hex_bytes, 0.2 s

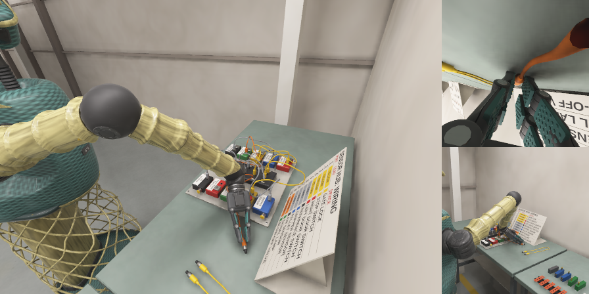R 44 619 427, 8 53 -85, 100 0 10, 13. Base. Camera 1510, -3 52 85, 100 5 0

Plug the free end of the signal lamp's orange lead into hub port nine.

712819765875865836FFF800800800
